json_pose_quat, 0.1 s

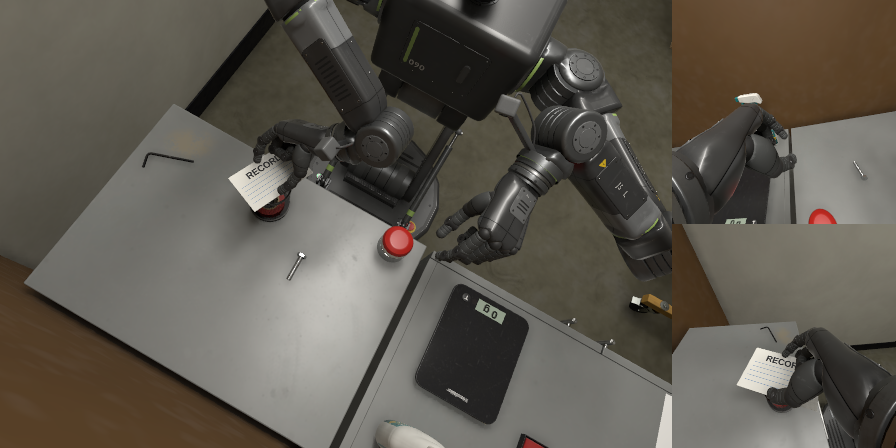R 463 -161 152, 53 -23 -82, -39 -92 0, 38, tips 16 10 124, 16 80 126, 6 45 63, -10 43 56, -22 42 50. L 469 137 257, 41 -38 -83, -91 -24 -34, 16, tips 15 -25 124, 15 -68 125, 6 -44 74, -10 -40 66, -22 -39 60. Camera 745 8 853, -34 -3 -94, -47 87 14
{"right": {"position": [0.463, -0.161, 0.152], "rotation": [0.063, 0.933, -0.191, 0.297], "gripper": 0.038, "thumb": [0.016, 0.010, 0.124], "index": [0.016, 0.080, 0.126], "middle": [0.006, 0.045, 0.063], "ring": [-0.010, 0.043, 0.056], "little": [-0.022, 0.042, 0.050]}, "left": {"position": [0.469, 0.137, 0.257], "rotation": [0.012, 0.732, -0.616, 0.291], "gripper": 0.016, "thumb": [0.015, -0.025, 0.124], "index": [0.015, -0.068, 0.125], "middle": [0.006, -0.044, 0.074], "ring": [-0.010, -0.040, 0.066], "little": [-0.022, -0.039, 0.060]}}

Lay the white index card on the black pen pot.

{"right": {"position": [0.462, -0.161, 0.152], "rotation": [0.064, 0.934, -0.193, 0.295], "gripper": 0.022, "thumb": [0.016, 0.026, 0.123], "index": [0.017, 0.063, 0.123], "middle": [0.006, 0.044, 0.064], "little": [-0.021, 0.041, 0.051]}, "left": {"position": [0.470, 0.137, 0.257], "rotation": [0.013, 0.732, -0.617, 0.290], "gripper": 0.015, "middle": [0.007, -0.044, 0.074], "little": [-0.021, -0.039, 0.060]}}
